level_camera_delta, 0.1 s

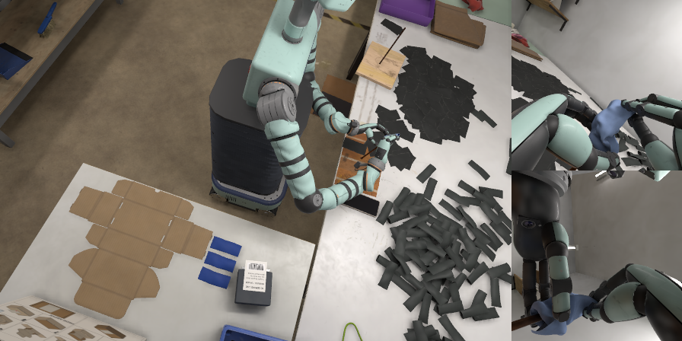R 625 1003 616, 79 12 60, -19 -89 42, 0, tips 13 35 105, 19 44 106, 3 36 105. L 606 1052 627, 66 14 -74, -75 3 -67, 39, tips 12 -13 105, 18 -65 105, 4 -65 105. Base. Camera 1992, 9 91 41, 100 -10 0

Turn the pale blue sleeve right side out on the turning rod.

R500500500t501513496i498490497m500499499 L500500500500500500491t500495500i500505500m500505500
